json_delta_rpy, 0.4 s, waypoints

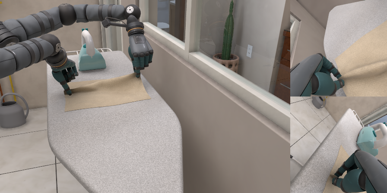R 237 281 895, 19 17 -97, -70 72 -1, 0, tips 15 40 125, 16 54 126, 6 44 64, -10 41 57, -21 40 52. L 418 448 933, -1 0 -100, -70 71 1, 0, tips 16 -44 124, 16 -58 125, 6 -45 63, -10 -43 56, -22 -42 51. Camera 902 -404 1304, -42 80 -43, 89 46 -1

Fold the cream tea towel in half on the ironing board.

{"right": {"position": {"x": 0.5, "y": -2.5, "z": 8.3}, "rotation": {"roll": -0.3, "pitch": 0.3, "yaw": 0.0}, "thumb": {"thumb_x": 1.5, "thumb_y": 19.2, "thumb_z": -6.9}, "index": {"index_x": 3.5, "index_y": -20.1, "index_z": -8.0}, "middle": {"middle_x": 0.0, "middle_y": 1.1, "middle_z": -1.0}, "ring": {"ring_x": -0.9, "ring_y": 1.0, "ring_z": -0.8}, "little": {"little_x": 0.0, "little_y": 1.0, "little_z": -0.9}}, "left": {"position": {"x": 0.1, "y": 0.0, "z": 0.0}, "thumb": {"thumb_x": 2.0, "thumb_y": -15.9, "thumb_z": -6.7}, "index": {"index_x": 3.1, "index_y": 16.2, "index_z": -6.6}, "middle": {"middle_x": -0.1, "middle_y": 0.0, "middle_z": 0.3}, "ring": {"ring_x": -0.2, "ring_y": -0.3, "ring_z": -0.3}, "little": {"little_x": 0.7, "little_y": 0.8, "little_z": 0.9}}}
